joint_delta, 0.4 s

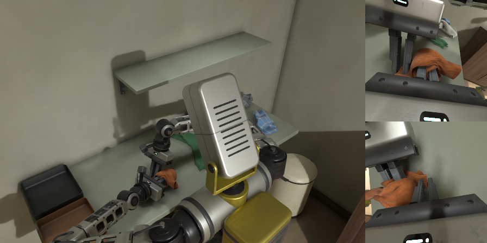R joints 85 25 -84 100 -83 75 -29, 407 18 17, -8 37 -92, 98 21 0, 11. L joints 72 56 -97 128 92 -6 156, 357 -6 31, 20 -94 -28, -98 -21 0, 4. Torso joints 223. Base. Camera -303 468 917, 61 -52 -60, -65 -76 0

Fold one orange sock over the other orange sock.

R499501498504500502504492 L500499500500502499499496
